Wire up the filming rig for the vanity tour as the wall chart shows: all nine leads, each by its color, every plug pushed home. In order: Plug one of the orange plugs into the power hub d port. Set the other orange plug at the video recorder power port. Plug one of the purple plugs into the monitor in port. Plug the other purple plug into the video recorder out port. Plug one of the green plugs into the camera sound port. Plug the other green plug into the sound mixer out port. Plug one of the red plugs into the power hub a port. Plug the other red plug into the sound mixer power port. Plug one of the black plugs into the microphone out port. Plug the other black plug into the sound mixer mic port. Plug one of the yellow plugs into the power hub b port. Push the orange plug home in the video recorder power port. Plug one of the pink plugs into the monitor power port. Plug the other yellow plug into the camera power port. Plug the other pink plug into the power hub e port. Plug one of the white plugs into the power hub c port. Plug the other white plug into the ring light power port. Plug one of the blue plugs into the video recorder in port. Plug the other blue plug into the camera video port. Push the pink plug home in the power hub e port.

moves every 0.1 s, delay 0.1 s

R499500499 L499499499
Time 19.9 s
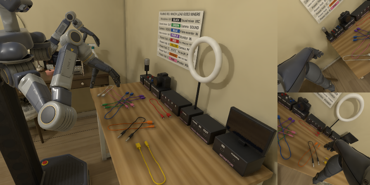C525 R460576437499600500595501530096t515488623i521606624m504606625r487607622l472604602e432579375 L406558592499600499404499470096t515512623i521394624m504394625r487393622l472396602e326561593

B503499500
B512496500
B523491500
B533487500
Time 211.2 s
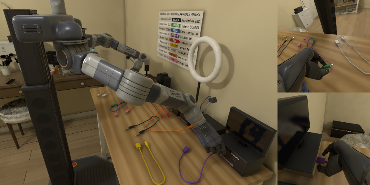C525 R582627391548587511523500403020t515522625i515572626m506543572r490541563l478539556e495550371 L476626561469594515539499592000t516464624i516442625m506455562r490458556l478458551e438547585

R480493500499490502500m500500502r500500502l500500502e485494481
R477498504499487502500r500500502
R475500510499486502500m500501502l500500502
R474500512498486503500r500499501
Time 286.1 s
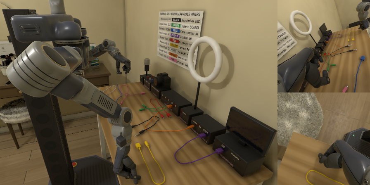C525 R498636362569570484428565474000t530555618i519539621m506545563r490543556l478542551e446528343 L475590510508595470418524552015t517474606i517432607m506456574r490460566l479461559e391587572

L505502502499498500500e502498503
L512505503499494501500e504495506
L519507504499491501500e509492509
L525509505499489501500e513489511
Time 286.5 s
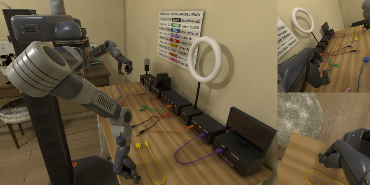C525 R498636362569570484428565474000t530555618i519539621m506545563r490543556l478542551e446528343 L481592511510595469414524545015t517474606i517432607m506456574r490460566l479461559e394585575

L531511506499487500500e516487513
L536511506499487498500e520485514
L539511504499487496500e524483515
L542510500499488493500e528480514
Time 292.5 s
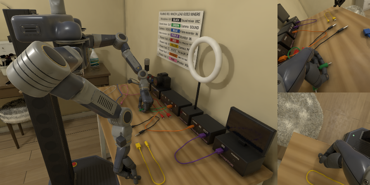C525 R498636362569570484428565474000t530555618i519539621m506545563r490543556l478542551e446528343 L504644488477597489452499588002t518467606i518443608m506456569r490460561l479461555e466545562

Lt500496498m500500497r500499497
L499497500t500496498m500500497l500500498
L499493500i501506498m500500497r500499497l500499498
L499490500
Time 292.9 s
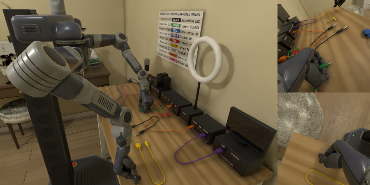C525 R498636362569570484428565474000t530555618i519539621m506545563r490543556l478542551e446528343 L504642488476597489452498588001t518466606i518443608m506456565r490459558l479460553e466544562

L499489501m500499498l500499499
L499488501r499499499l500499499
L499486501
L499485501
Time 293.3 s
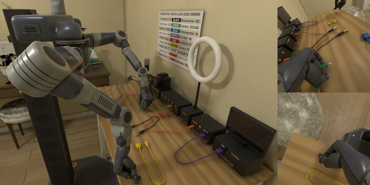C525 R498636362569570484428565474000t530555618i519539621m506545563r490543556l478542551e446528343 L504637488477597489452498588002t518466606i518443608m506455563r490458557l478458551e466540563

L499485501500502500500
L499489501500505500500
L499493501499506500500e500504501
L499496501499507500500
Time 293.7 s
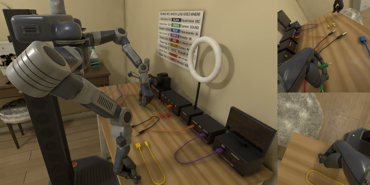C525 R498636362569570484428565474000t530555618i519539621m506545563r490543556l478542551e446528343 L504632488476597490458499591002t518466606i518443608m506455563r490458556l478458551e466537564

L499496502500508500500
L499495502500509500500
L500496503500509500500
L500497504500509500500
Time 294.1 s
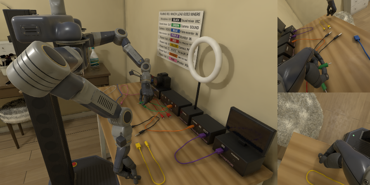C525 R498636362569570484428565474000t530555618i519539621m506545563r490543556l478542551e446528343 L504631489475597493470499595002t518466606i518443608m506455563r490458556l478458551e466538563

L499496504500509500500
L499496504500510500500
L499496505500510500500
L499496506500510500500
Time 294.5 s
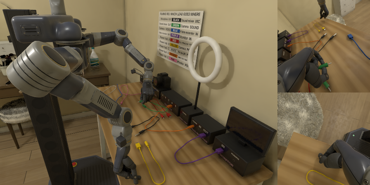C525 R498636362569570484428565474000t530555618i519539621m506545563r490543556l478542551e446528343 L504629491474597497484499599002t518466606i518443608m506455563r490458556l478458551e467539561

L499496506500511500500
L499496507500512500500
L499497508500512500500
L499497509500512500500
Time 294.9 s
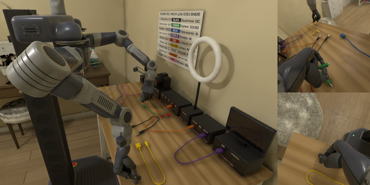C525 R498636362569570484428565474000t530555618i519539621m506545563r490543556l478542551e446528343 L504628495474597502502499600002t518466606i518443608m506455563r490458556l478458551e469540559

L499498509500513500500
L499498510500515500500
L500498511500516500500
L500498511500515500500
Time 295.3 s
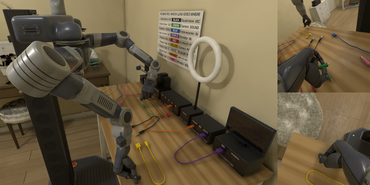C525 R498636362569570484428565474000t530555618i519539621m506545563r490543556l478542551e446528343 L505627499475597507524499597002t518466606i518443608m506455563r490458556l478458551e471541555

L499498511500515500500
L498499511501516500500
L498500511501517500500
L499500510500517500500
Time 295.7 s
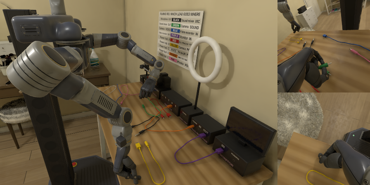C525 R498636362569570484428565474000t530555618i519539621m506545563r490543556l478542551e446528343 L505627504478597514547499588002t518466606i518443608m506455563r490458556l478458551e474542550

L499500510500517500500
L498500511500518500500
L497499511500518500500
L497499512501518500500
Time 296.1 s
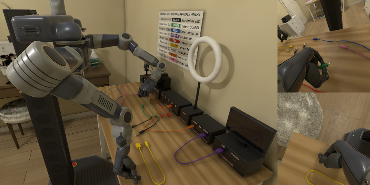C525 R498636362569570484428565474000t530555618i519539621m506545563r490543556l478542551e446528343 L505627509482597518569499572002t518466606i518443608m506455563r490458556l478458551e476543545

L497499512501519500500
L497500512500519500500
L498500513500518500500
L498500514500518500500
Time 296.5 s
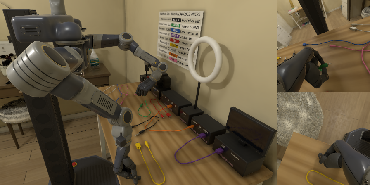C525 R498636362569570484428565474000t530555618i519539621m506545563r490543556l478542551e446528343 L505627515488597523587499550002t518466606i518443608m506455563r490458556l478458551e477543542

L498500514500519500500
L498500513500519500500t500497499i501506496m500500499r500499499
L497500513500519500500
L497501513500518500500
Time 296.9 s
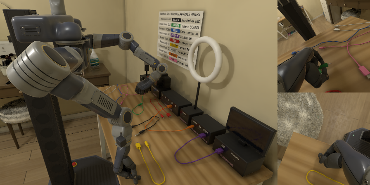C525 R498636362569570484428565474000t530555618i519539621m506545563r490543556l478542551e446528343 L505627521495597525597499522002t518466606i518443608m506455563r490457556l478458551e478541540

L498501513500517500500
L498500512500517500500
L498500512500518500500
L498501512500517500500
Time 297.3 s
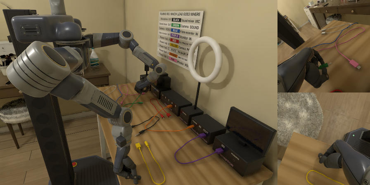C525 R498636362569570484428565474000t530555618i519539621m506545563r490543556l478542551e446528343 L505628526502597526600499495002t518466606i519443608m506455562r490457556l478458551e478538541

L498501511501516500500
L499502510500516499500e499499506
L499502510500516500500
L498502511500515500500
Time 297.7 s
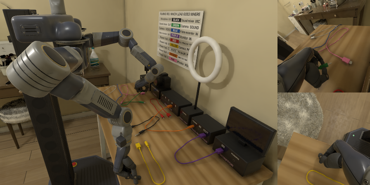C525 R498636362569570484428565474000t530555618i519539620m506545563r490543556l478542551e446528343 L505629530508597524596499470002t518466606i519443608m506455562r490457556l478458551e477537542

L498502510500515500500
L498502509500515500500e497500508
L499502509500514499500e496504511
L499502509500513499500
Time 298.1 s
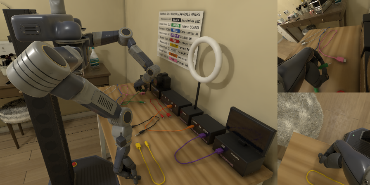C525 R498636362569570484428565474000t530555618i519539620m506545563r490543556l478542551e446528343 L506630534514597522586499450002t518466606i519443608m506455562r490457556l478458551e476536546

L499503509500512500500
L499502508500511500500e496503509
L498502508500510500500
R499499501 L498503508500510500500e496503509
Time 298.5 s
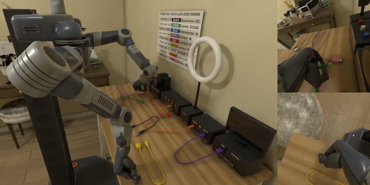C525 R498636362569570484428565474000t530555618i519539620m506545563r490543556l478542551e446528343 L506631538518597519576499435002t518466606i519443608m506455562r490457556l478458551e474536550

L499502507500510500500
L499503506500510500500
L499502506500510500500e496502508
L499502506500509500500
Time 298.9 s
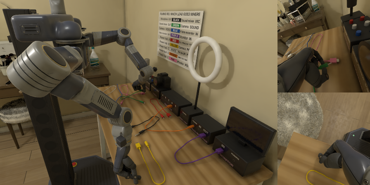C525 R498636362569570484428565474000t530555618i519539620m506545563r490543556l478542551e446528343 L506633540520597516565499424002t518466606i519443608m506455562r490457556l478458551e472537553

L499502506500508500500e496504507
L500502506500508499500
L500502505500508499500
L500502505500508500500e498501505
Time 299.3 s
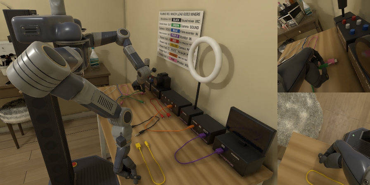C525 R498636362569571484428564474000t530555618i519539620m506545563r490543556l478542551e446528343 L506634542522597513555499416002t518466606i519443608m506455562r490457556l478458551e471537556

L499502505500507500500e496505507
L499502505500507500500
L499501504500506500500e495504507
L499500503
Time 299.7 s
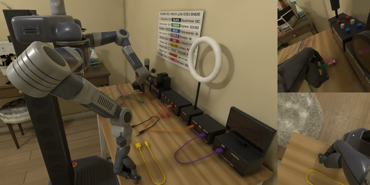C525 R498636362569570484428565474000t530555618i519539620m506545563r490543556l478542551e446528343 L507635544523597511546499411002t518466606i519443608m506455562r490457556l478458551e469539559

hold
hold
L500500501500501500500t501496498
L505501504500503499500
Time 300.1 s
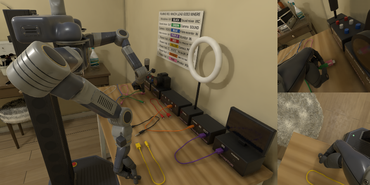C525 R498636362569570484428565474000t530555618i519539620m506545563r490543556l478542551e446528343 L507635544523597511545499411002t518466606i519443608m506455562r490457556l478458551e469539559

L511502507500504499500
L516501509
L518500508
L517500507
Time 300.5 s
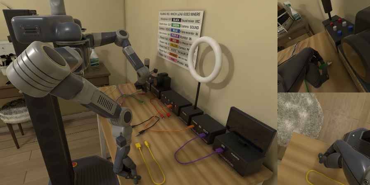C525 R498636362569570484428565474000t530555618i519539620m506545563r490543556l478542551e446528343 L514636547524597510542499409002t518466606i519443608m506455562r490457556l478458551e469539558

L515500506
L511499505
L507499504
L503500502
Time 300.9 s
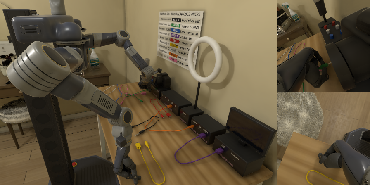C525 R498636362569570484428565474000t530555618i519539620m506545563r490543556l478542551e446528343 L519636549524597510542499409002t518466606i519443608m506455562r490457556l478458551e470540557

L500500501
hold
L499499501
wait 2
L501499501
L502499501
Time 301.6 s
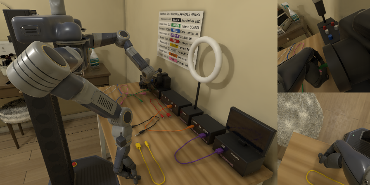C525 R498636362569570484428565474000t530555618i519539620m506545563r490543556l478542551e446528343 L520636550524596510542499409002t518466606i519443608m506455562r490457556l478458551e470541557

L502500501
L502500501
L501500501t500495498i501505498
L500500502
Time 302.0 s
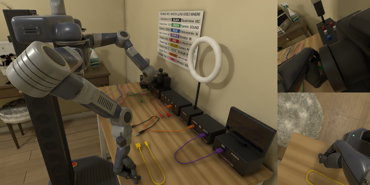C525 R498636362569570484428565474000t530555618i519539620m506545563r490543556l478542551e446528343 L521636550524596510542499409002t518466606i519443608m506455562r490457556l478458551e471541556

L500500502
hold
Lt501494497i501506497
Lt501493496i501507496
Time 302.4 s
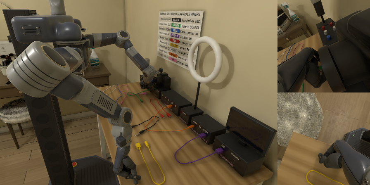C525 R498636362569570484428565474000t530555618i519539620m506545563r490543556l478542551e446528343 L521636550524596510542499409002t517466606i519443608m506455562r490457556l478458551e471541556

Lt501491495i502509495
L501500501i502510495
L502500502t501490495i502511494
L503500502
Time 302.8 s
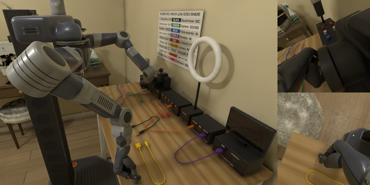C525 R498636362569570484428565474000t530555618i519539620m506545563r490543556l478542551e446528343 L522636550524596510542499409001t517465605i518443608m506455562r490457556l478458551e471541556

L504499503
L504500502
L504500502
hold
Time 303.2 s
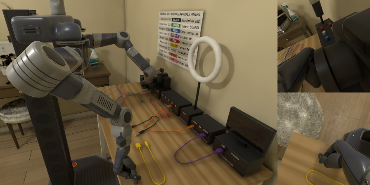C525 R498636362569570484428565474000t530555618i519539620m506545563r490543556l478542551e446528343 L523636551524597510542499409001t516465605i518443608m506455562r490457556l478458551e471542555

L504499502
hold
L503500502
hold
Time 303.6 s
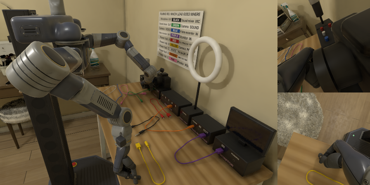C525 R498636362569570484428565474000t530555618i519539620m506545563r490543556l478542551e446528343 L523636551524597510542499409001t516465605i518443608m506455562r490457556l478458551e471542555

hold
L504499502t503491497
L505500503
L506500503
L505500503
